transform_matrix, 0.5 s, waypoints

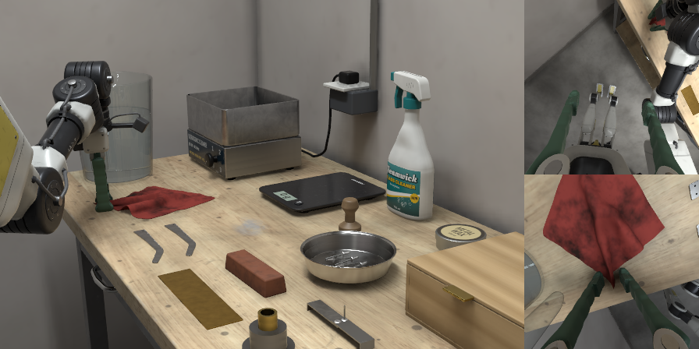R 691 -164 917, 7 1 -100, -86 -50 -7, 31. L 433 -27 1208, 0 0 -100, 0 -100 0, 124. Camera -558 -918 1392, 91 30 -29, 31 -95 -3
right matrix: 0.499 -0.863 0.075 0.691 -0.866 -0.500 0.008 -0.164 0.030 -0.069 -0.997 0.917; gripper: 0.031
left matrix: 1.000 0.000 0.000 0.433 0.000 -1.000 0.000 -0.027 0.000 0.000 -1.000 1.208; gripper: 0.124

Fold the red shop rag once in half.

right matrix: 0.601 -0.766 0.228 0.691 -0.790 -0.612 0.028 -0.184 0.118 -0.197 -0.973 0.945; gripper: 0.071
